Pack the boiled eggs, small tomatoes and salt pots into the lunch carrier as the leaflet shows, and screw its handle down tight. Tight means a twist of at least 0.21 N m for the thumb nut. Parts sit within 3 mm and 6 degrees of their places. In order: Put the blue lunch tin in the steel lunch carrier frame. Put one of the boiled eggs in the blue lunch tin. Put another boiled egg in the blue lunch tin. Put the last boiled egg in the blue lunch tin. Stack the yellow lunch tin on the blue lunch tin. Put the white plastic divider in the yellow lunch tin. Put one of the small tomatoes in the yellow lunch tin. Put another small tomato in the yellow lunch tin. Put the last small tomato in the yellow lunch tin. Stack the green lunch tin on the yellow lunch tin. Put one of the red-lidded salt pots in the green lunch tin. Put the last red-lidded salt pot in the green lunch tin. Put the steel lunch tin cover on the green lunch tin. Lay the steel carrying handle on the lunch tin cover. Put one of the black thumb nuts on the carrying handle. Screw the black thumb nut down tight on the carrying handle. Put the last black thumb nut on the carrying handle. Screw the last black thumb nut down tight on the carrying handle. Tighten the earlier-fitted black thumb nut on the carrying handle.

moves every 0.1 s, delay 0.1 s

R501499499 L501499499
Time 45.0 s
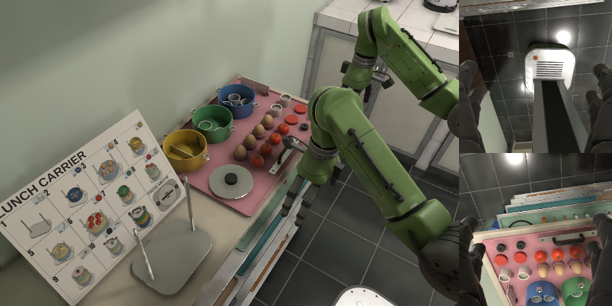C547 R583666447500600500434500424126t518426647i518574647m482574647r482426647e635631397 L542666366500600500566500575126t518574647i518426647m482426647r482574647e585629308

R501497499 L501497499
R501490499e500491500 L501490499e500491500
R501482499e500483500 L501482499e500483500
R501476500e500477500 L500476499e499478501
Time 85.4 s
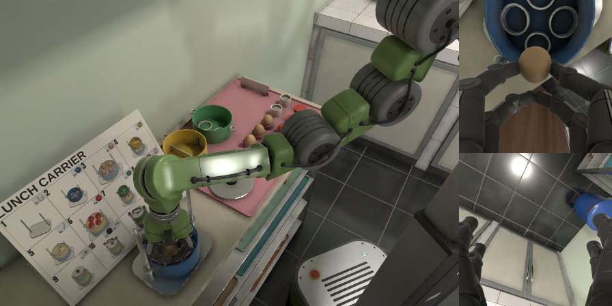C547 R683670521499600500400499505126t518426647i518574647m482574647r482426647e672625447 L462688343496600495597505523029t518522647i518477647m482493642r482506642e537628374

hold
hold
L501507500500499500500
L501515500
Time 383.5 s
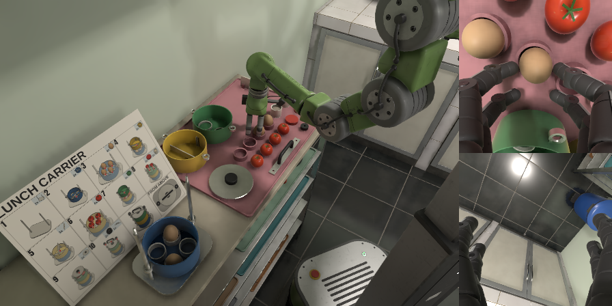C547 R684670521499600500400499505126t518426647i518574647m482574647r482426647e672625447 L517709473497600503489503401039t518527647i518473646m482474646r482526646e563643408

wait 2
Lt500498499i500501500m500501500r500499500
Lt500494499i500508499m500507499r500493499
Lt500498500i500502500m500501500r500499500
Lt500496499i500505499m500505499r500495499
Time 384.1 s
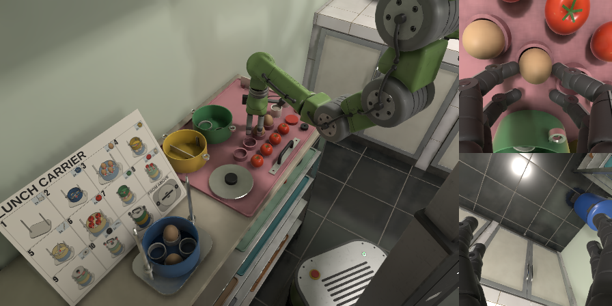C547 R684670521499600500400499505126t518426647i518574647m482574647r482426647e672625447 L517709473497600503489503401033t518524646i518475646m482476646r482524646e563643408

Lt500491497i500513496m500511497r500488497
Lt500484495i500521493m500520493r500480493
Lt500485495i500522492m500518493r500482493
Lt500483494i500523492m500513495r500487495
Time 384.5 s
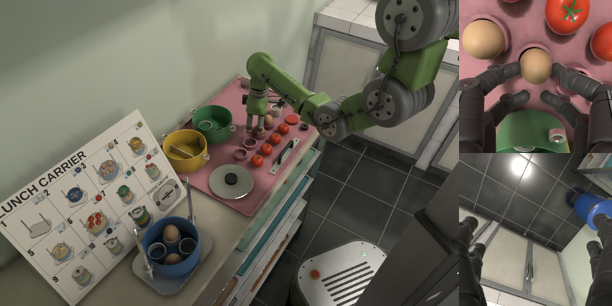C547 R684670521499600500400499505126t518426647i518574647m482574647r482426647e672625447 L517709473497600503489503401030t518523646i518477646m482490642r482510642e563643408

Lt500483494i500524491m500506498
Li500524492m500505499
hold
hold
L500496499
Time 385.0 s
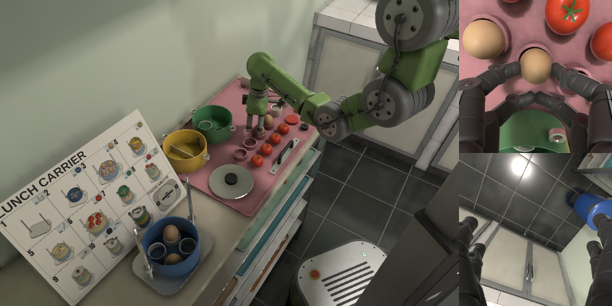C547 R684670521499600500400499505126t518426647i518574647m482574647r482426647e672625447 L517709473497600503489503401029t518522646i518477646m482494641r482506641e563643408

L500492499
L500486499
L500483498
L500483498
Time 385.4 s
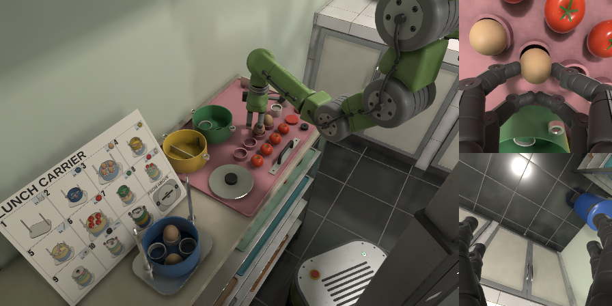C547 R684670521499600500400499505126t518426647i518574647m482574647r482426647e672625447 L517705473497600503489503401029t518522646i518477646m482494641r482506641e563642408

L501486499
L500491500
hold
L500499499
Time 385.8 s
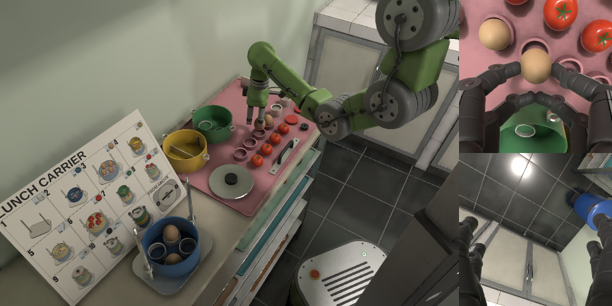C547 R684670521499600500400499505126t518426647i518574647m482574647r482426647e672625447 L517700473497600503489503401029t518522646i518477646m482494641r482506641e563641408

hold
L499499497
L490494490500499500500
L480489481500498500500
L470483473499498500500
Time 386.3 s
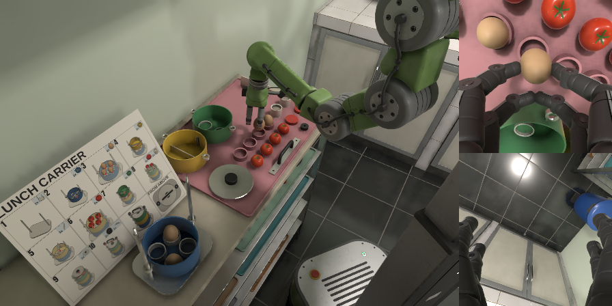C547 R684670521499600500400499505126t518426647i518574647m482574647r482426647e672625447 L515699472497600503489503401029t518522646i518477646m482494641r482506641e563641407

L465481468499498500500
L462479467499497500500
L462479466498497500500
L461479467498498500500
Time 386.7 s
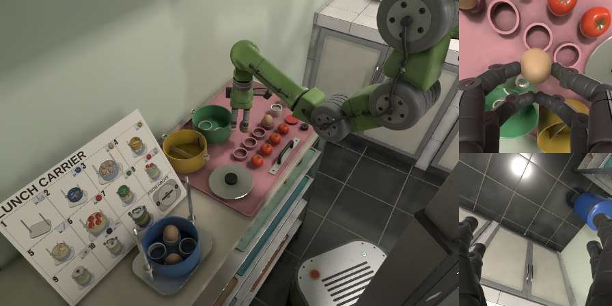C547 R684670521499600500400499505126t518426647i518574647m482574647r482426647e672625447 L502692460497600503493502400029t518522646i518477646m482494641r482506641e559639405

L460480467498498500500
L462480466499497500500
L464481463499497501500
L467482459498497501500
